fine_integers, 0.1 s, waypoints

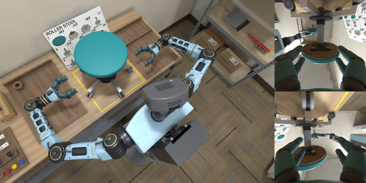R 421 -240 950, 0 97 -23, -100 1 0, 86, tips 19 -51 131, 19 51 131, -19 51 131, -19 -51 131. L 520 244 990, 0 -100 0, 100 0 0, 86, tips 19 51 131, 19 -51 131, -19 -51 131, -19 51 131. Base. Camera 36 217 1861, 22 -29 -93, -63 -77 9
42055,-24001,95000,-13751,13842,10872,8634,1853,-5145,13110,1857,5108,13113,-1857,5098,13093,-1857,-5078,13092,51957,24402,99013,12073,12080,-12082,8599,1862,5116,13088,1857,-5102,13096,-1857,-5103,13140,-1857,5104,13121,0,0,0

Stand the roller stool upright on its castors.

41885,-24319,95030,-13767,13952,11011,8693,1872,-5146,13118,1857,5137,13110,-1857,5126,13090,-1857,-5082,13086,51949,24357,99010,12078,12091,-12161,8614,1879,5176,13097,1857,-5130,13093,-1857,-5149,13123,-1857,5124,13134,10,6,-6
